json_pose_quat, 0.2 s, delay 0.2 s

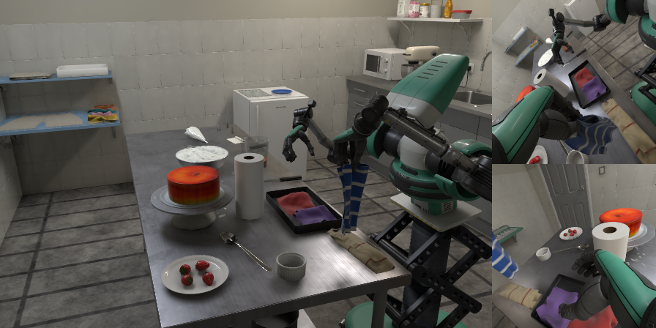R 431 -223 1068, -9 76 -65, 99 12 1, 66, tips 15 6 124, 21 88 125, 4 87 125, -12 88 122, -28 89 109. L 458 149 1153, 0 -1 -100, 1 100 -1, 0, tips 15 -39 125, 24 -50 126, 4 -48 125, -12 -47 122, -28 -49 109. Base. Camera 1153 1173 1594, -31 -89 -34, -94 34 -1
{"right": {"position": [0.431, -0.223, 1.068], "rotation": [0.314, -0.599, -0.681, -0.280], "gripper": 0.066, "thumb": [0.015, 0.006, 0.124], "index": [0.021, 0.088, 0.125], "middle": [0.004, 0.087, 0.125], "ring": [-0.012, 0.088, 0.122], "little": [-0.028, 0.089, 0.109]}, "left": {"position": [0.458, 0.149, 1.153], "rotation": [0.002, 0.005, 1.000, -0.003], "gripper": 0.000, "thumb": [0.015, -0.039, 0.125], "index": [0.024, -0.050, 0.126], "middle": [0.004, -0.048, 0.125], "ring": [-0.012, -0.047, 0.122], "little": [-0.028, -0.049, 0.109]}, "base": [0.000, 0.000, 0.000]}

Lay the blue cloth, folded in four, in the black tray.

{"right": {"position": [0.430, -0.224, 1.068], "rotation": [0.314, -0.599, -0.681, -0.281], "thumb": [0.015, 0.005, 0.124], "little": [-0.027, 0.089, 0.109]}, "left": {"position": [0.458, 0.147, 1.153], "rotation": [0.003, 0.005, 1.000, -0.002], "thumb": [0.017, -0.063, 0.116], "index": [0.020, -0.036, 0.120], "middle": [0.005, -0.043, 0.123]}, "base": [-0.001, -0.107, -0.003]}
